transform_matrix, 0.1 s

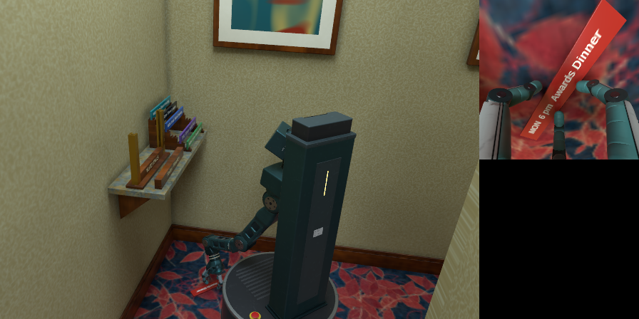R 394 122 22, 5 0 -100, 100 3 5, 64, tips 0 -40 153, 35 20 152, -35 20 152. Base. Camera -1030 933 1529, 76 -50 -42, -53 -85 5
matrix: -0.033 0.998 0.047 0.394 0.999 0.033 0.002 0.122 0.001 0.048 -0.999 0.022; gripper: 0.064; thumb: 0.000 -0.040 0.153; index: 0.035 0.020 0.152; middle: -0.035 0.020 0.152
base: 0.000 0.000 0.000

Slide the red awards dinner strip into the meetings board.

matrix: -0.033 0.998 0.046 0.394 0.999 0.033 0.001 0.122 0.000 0.046 -0.999 0.015; index: 0.036 0.021 0.152
